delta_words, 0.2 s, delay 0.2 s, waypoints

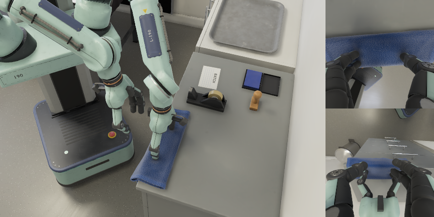R -102 834 634, 23 97 -5, 32 -3 95, 65, tips 0 -44 177, 15 43 178, -15 43 178. L 0 916 605, 0 100 0, -32 0 -95, 110, tips 0 67 177, 15 -66 178, -15 -66 178. Camera 1094, 0 78 63, 100 0 0

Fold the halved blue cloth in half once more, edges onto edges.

R right 0 tipaway 0 open 1i500501500m500501500 L right 5 down 1 near 2 tipaway 0 close 1t500500500i500500500m500501500
